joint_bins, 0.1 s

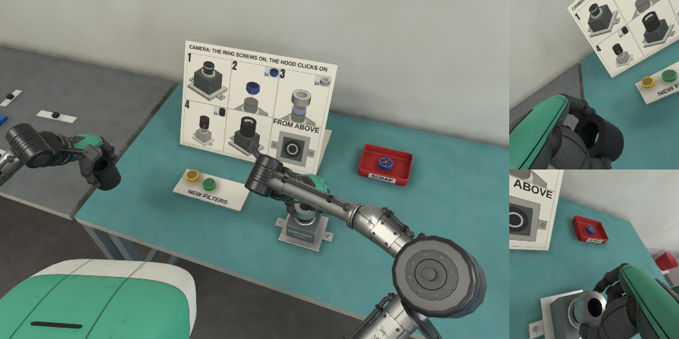R joints -12 134 40 116 89 -90 117, 531 -284 898, 1 0 -100, 44 -90 0, 27, tips 13 18 124, 16 75 125, 7 45 63, -10 42 56, -22 42 51. L joints 120 54 -74 105 78 -84 41, 595 179 972, 0 0 -100, -99 17 0, 49, tips 15 -13 124, 24 -78 125, 6 -76 125, -10 -43 56, -22 -42 51. Torso joints 99. Camera 30 -218 1636, 64 5 -77, 1 -100 -6

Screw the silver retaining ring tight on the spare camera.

127 132 128 126 130 125 135 31 128 128 128 128 128 128 128 128 128 128 128 128 128 128 128 128 128 128 128 128 128 128 91 128 128 128 128 128 128 128 128 128 128 128 128 128 128 128 128
